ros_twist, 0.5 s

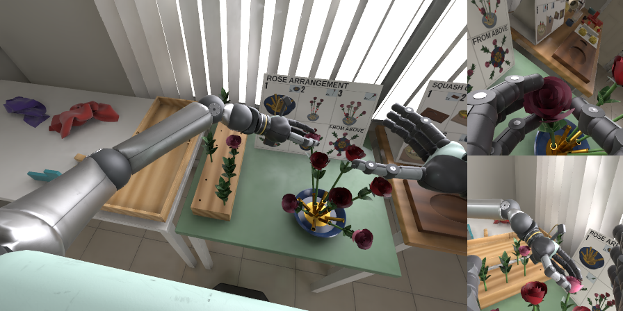R 461 -218 407, 54 84 -7, 84 -52 14, 126, tips 0 -75 145, 23 74 147, 0 74 147, -23 74 147. L 609 -128 229, 19 -90 -38, -84 -35 42, 44, tips 0 34 145, 23 -11 147, 0 -28 146, -23 -9 147. Base. Camera 127 12 739, 59 11 -80, 18 -98 0

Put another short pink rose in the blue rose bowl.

right_twist: {linear: {x: 0.000, y: 0.000, z: 0.000}, angular: {x: 0.00, y: 0.00, z: 0.00}}
right_gripper: {position: 0.126}
right_thumb: {thumb_x: 0.000, thumb_y: 0.000, thumb_z: 0.000}
right_index: {index_x: 0.000, index_y: 0.000, index_z: 0.000}
right_middle: {middle_x: 0.000, middle_y: 0.000, middle_z: 0.000}
right_ring: {ring_x: 0.000, ring_y: 0.000, ring_z: 0.000}
left_twist: {linear: {x: -0.009, y: -0.010, z: -0.020}, angular: {x: 0.00, y: 0.00, z: 0.00}}
left_gripper: {position: 0.029}
left_thumb: {thumb_x: 0.000, thumb_y: 0.000, thumb_z: 0.000}
left_index: {index_x: 0.000, index_y: 0.000, index_z: 0.000}
left_middle: {middle_x: 0.000, middle_y: 0.000, middle_z: 0.000}
left_ring: {ring_x: 0.000, ring_y: 0.000, ring_z: 0.000}
cmd_vel: {linear: {x: 0.000, y: 0.000}, angular: {z: 0.000}}
